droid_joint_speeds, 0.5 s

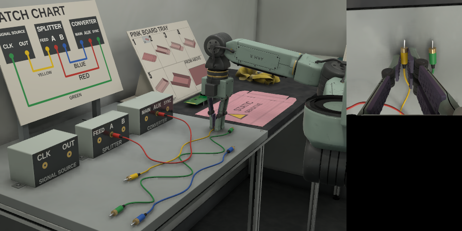R joints 94 100 -82 83 -81 99 95, 582 -446 19, 0 0 -100, -97 25 0, 11. Torso joints 570. Camera 233 886 489, 33 -89 -31, -94 -35 0

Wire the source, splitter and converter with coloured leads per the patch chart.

[0.01, 0.03, 0.03, 0.03, 0.01, 0.01, -0.03, 1.00, 0.000]
